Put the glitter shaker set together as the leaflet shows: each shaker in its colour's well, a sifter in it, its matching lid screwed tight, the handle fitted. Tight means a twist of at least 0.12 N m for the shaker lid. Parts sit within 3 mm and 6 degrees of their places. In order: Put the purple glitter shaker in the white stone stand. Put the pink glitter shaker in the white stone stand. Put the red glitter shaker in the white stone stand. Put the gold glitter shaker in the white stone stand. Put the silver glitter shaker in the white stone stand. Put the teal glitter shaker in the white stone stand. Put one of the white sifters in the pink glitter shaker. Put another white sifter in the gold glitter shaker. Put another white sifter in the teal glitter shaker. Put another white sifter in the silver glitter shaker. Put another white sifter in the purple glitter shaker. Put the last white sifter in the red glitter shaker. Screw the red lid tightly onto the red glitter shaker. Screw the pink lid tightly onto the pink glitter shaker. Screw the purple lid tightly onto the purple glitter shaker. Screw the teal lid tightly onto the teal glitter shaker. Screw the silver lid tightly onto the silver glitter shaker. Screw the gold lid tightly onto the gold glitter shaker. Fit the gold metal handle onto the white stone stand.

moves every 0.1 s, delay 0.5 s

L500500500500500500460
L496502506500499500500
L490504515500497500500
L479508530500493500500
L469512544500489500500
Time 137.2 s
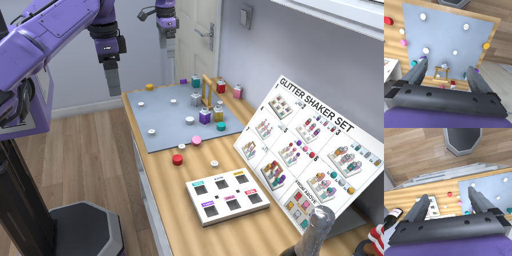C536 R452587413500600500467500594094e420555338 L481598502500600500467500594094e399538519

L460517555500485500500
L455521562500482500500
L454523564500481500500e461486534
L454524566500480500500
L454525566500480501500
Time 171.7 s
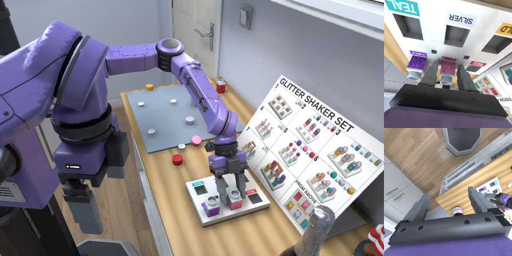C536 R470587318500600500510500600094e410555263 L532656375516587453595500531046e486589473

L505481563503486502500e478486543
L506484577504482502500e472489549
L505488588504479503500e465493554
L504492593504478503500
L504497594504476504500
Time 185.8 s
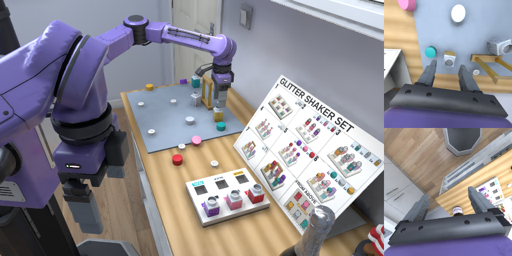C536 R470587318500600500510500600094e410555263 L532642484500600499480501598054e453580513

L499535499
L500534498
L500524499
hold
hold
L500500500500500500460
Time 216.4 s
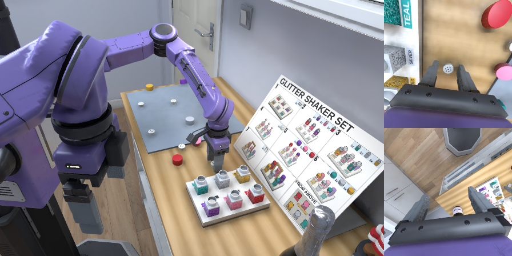C536 R470587318500600500510500600094e410555263 L523663417500600500468500595046e480581484

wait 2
L501489498
L501477494e499491499
L505460481e503484489
L507451466e508480476
L512447451e513477460
L514450441e515478449
L514461432e515483439
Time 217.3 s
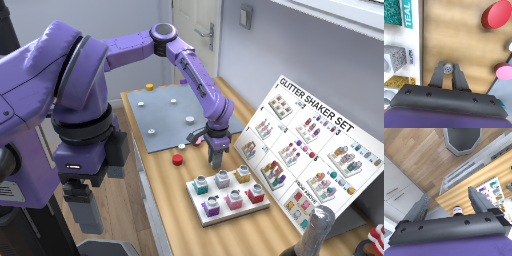C536 R470587318500600500510500600094e410555263 L524661417500600500468500595023e480579484

L514473427e514492432
L513488427e511501430
L514499433e508511433
L511509448
L508514464
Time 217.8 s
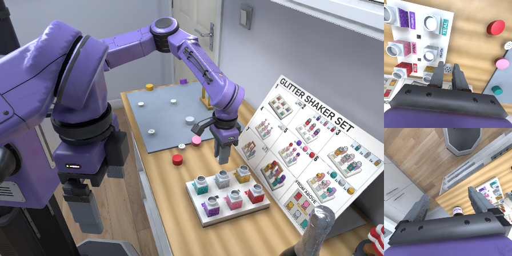C536 R470587318500600500510500600094e410555263 L528642399499600500468499595023e485571469

L504513481
hold
hold
hold
hold
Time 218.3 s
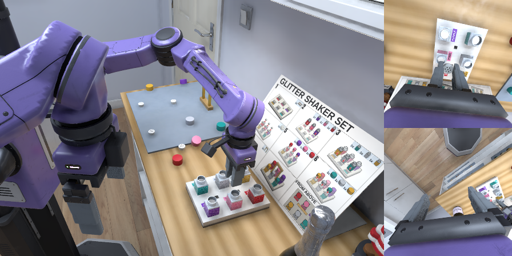C536 R470587318500600500510500600094e410555263 L533640374499600501468499595023e488574445

L501503500
L501505500
L501507500
L501506500
L501506501
L500506501
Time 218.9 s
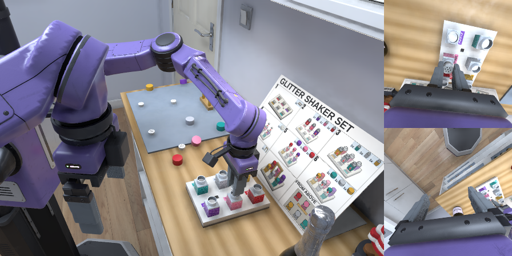C536 R470587318500600500510500600094e410555263 L533642372500600500468500595023e488575443

L500506501
L499506501
L500505501
hold
L500501500
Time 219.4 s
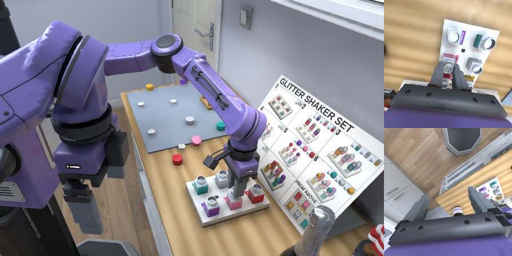C536 R470587318500600500510500600094e410555263 L533645372500600500468500595023e488577442

hold
hold
L500501500500500500514
hold
hold
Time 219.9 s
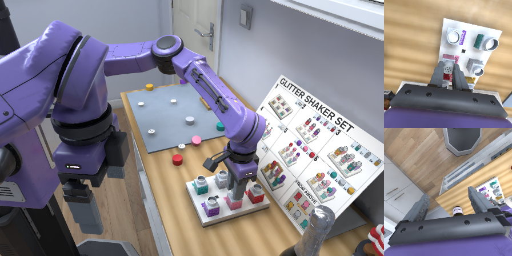C536 R470587318500600500510500600094e410555263 L533647372500600500468500595023e488577442

hold
L499494501
L498483503
L494477512500500500507e499487517
L486478524e498484533
L477487541e496484551
L469498556e492486565
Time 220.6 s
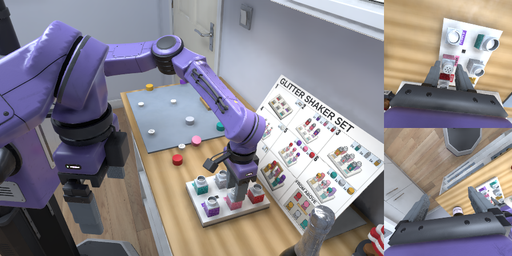C536 R470587318500600500510500600094e410555263 L533647372500600500468500595037e488577442

L464507567e487491574
L461514573e481497578
L459519576e475502577
L458521576e468506576
L457522576e462510573
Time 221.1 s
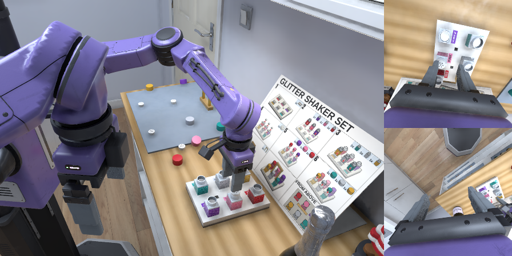C536 R470587318500600500510500600094e410555263 L529640380500600500468500595044e487571456

L455521575e455515571
L456522571
L460522565
L467521553
L476519538
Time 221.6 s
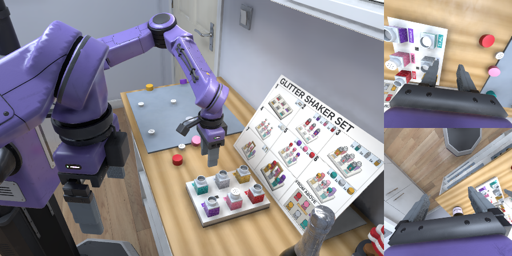C536 R470587318500600500510500600094e410555263 L514646409501600499468501595044e477572487

L484515524
hold
L496504505
hold
hold
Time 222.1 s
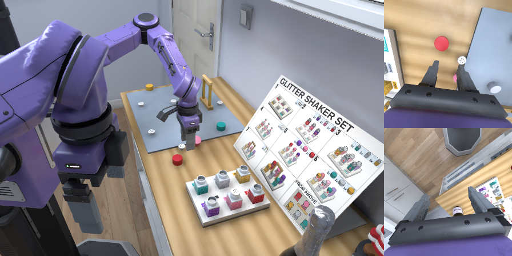C536 R470587318500600500510500600094e410555263 L499654435500600499468501595044e459579508

hold
L500506501
L500511501
L500515501
L500514501
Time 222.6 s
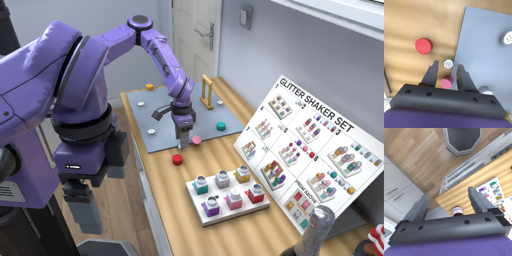C536 R470587318500600500510500600094e410555263 L496657439500600500468500595044e456580511

hold
L499505501
hold
L499501500500500500460
L500500500500500500460
L500500500500500500460
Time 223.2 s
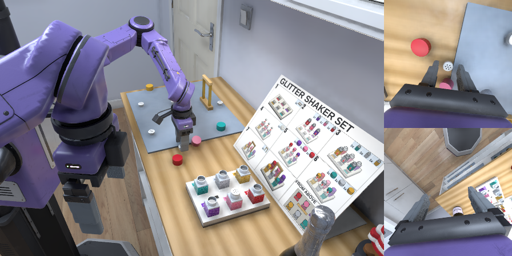C536 R470587318500600500510500600094e410555263 L496662440500600500468500595044e457581510

L500500500500500500490
L500500500500500500490
L500500500500500500490
hold
hold
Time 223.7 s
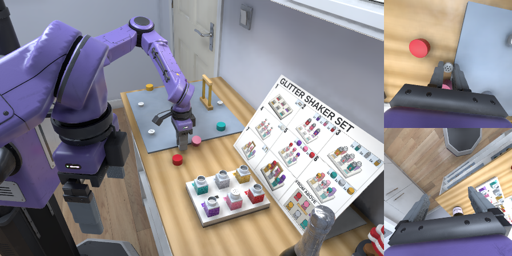C536 R470587318500600500510500600094e410555263 L496662440500600500468500595023e457581510

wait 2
L503491497e502500498
L508481492
L520469482
L532461472
L545459461e538477463
L554460453
L558465447
L560469444e542484438
L561476442e538491435
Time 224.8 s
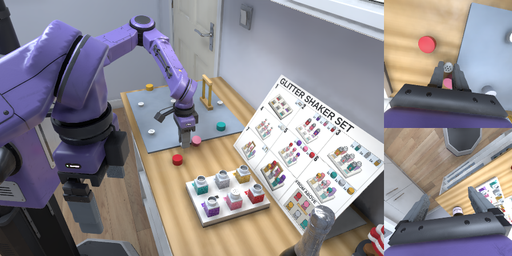C536 R470587318500600500510500600094e410555263 L501655436500600500468500595023e461578507

L560483442e535499431
L557493446e530506431
L551502453e524512436
L540509465e516515450
L528511476e510514465
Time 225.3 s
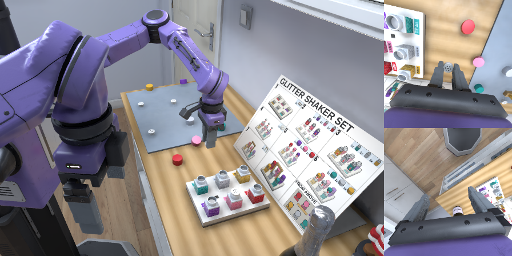C536 R470587318500600500510500600094e410555263 L523641416499600501468499595023e478570485

L516509488
L507506495
hold
hold
hold
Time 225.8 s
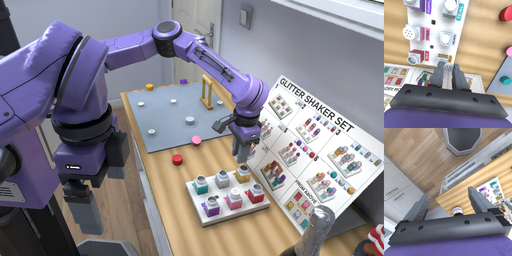C536 R471587318500600500510500600094e410555263 L542641398499600500468499595023e487574461

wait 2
L500503501
L501506502
L501507502
L500506502
L500505501
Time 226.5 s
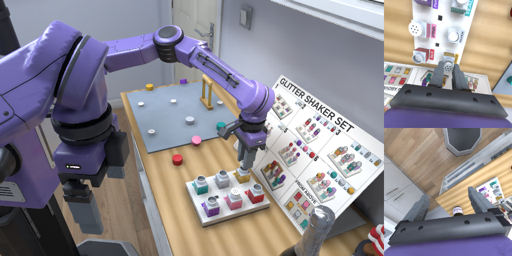C536 R470587318500600500510500600094e410555263 L543642396500600500468500595023e488575459

L499505501
L499505500
L500505500
L500504500
hold
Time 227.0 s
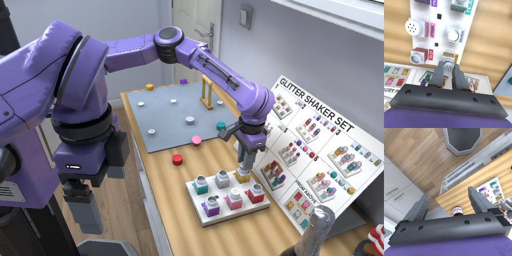C536 R470587318500600500510500600094e410555263 L543645397500600500468500595023e488576459

hold
hold
L500502500500500500515
L500502500500500500514
L500501500
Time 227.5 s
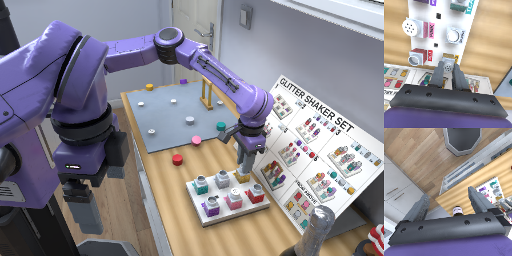C536 R470587318500600500510500600094e410555263 L543646397500600500468500595023e488576459

hold
L500497500
L498490501
L495481504499500501507
L481477516499500503500e493487525
L465479530498500505500e487486544
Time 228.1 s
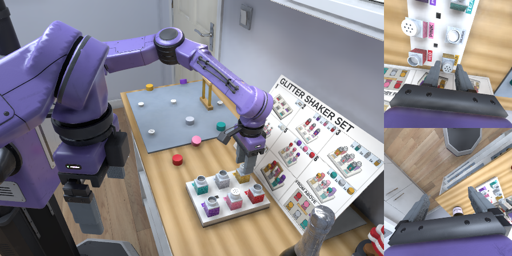C536 R470587318500600500510500600094e410555263 L543647397500600500468500595037e488577459

L447490543498500507500e480490562
L434501552497500509500e473495570
L428511556497500511500e467502572
L427515558497500512500e462508569
L427518557497500512500e457512565
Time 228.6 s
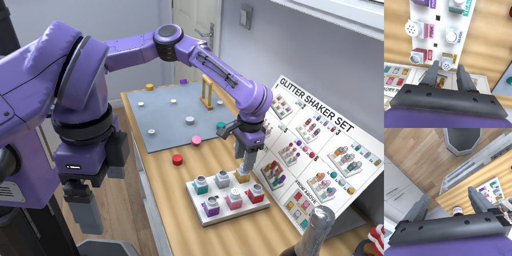C536 R471587318500600500510500600094e410555263 L541641399499600499468500595044e486573465

L427519556496500513500e451518563
L428518556496500513500
L429516556496500513500
L430515557497500512500
L431515556497500512500
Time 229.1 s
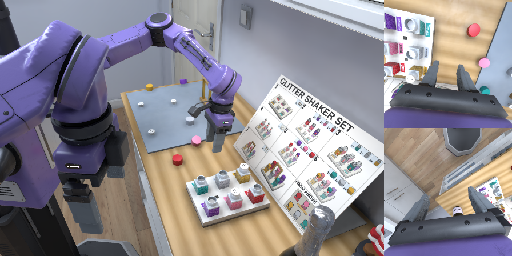C536 R470587318500600500510500600094e410555263 L516643420487599495468500595044e473573493

L435514553497500511500
L440512548498500510500
L451510538499500508500
L463508527
L478505515500501504500
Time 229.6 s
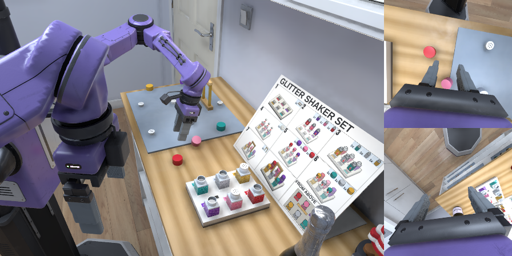C536 R470587318500600500510500600094e410555263 L488649442472596490468501595044e449582515

L489503508500501502500
hold
hold
hold
hold
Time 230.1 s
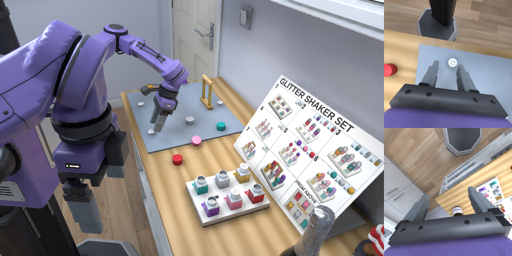C536 R470587318500600500510500600094e410555263 L468653459463592487468501595044e425593522

L500507499
L500515498
L500520498
L499519499
L499513499
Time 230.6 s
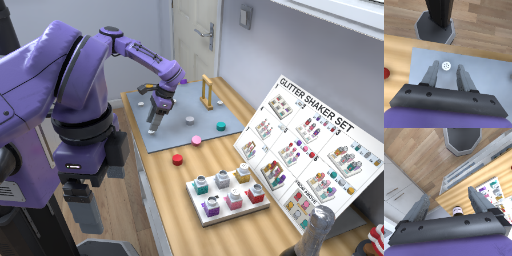C536 R470587318500600500510500600094e410555263 L466654460462591487468500595044e424593522

hold
hold
L500500500500500500460
L500500500500500500460
L500500500500500500467
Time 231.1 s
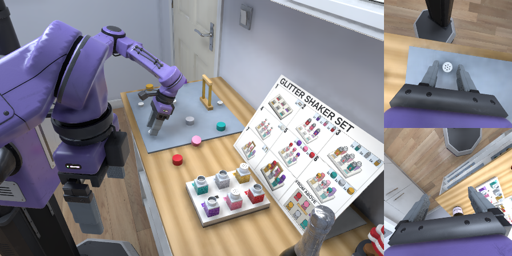C536 R470587318500600500510500600094e410555263 L466660460461591487468500595044e426593522

hold
hold
hold
L503491494
L507482486
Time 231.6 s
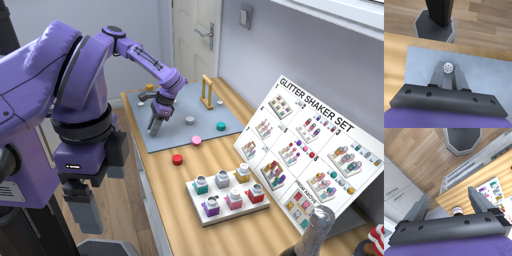C536 R470587318500600500510500600094e410555263 L466661459461591487468500595023e426593522

L518470470
L529462455
L537460442e573465475
L541461434
L543467429
L544472427
L546479425
L548484423e559482434
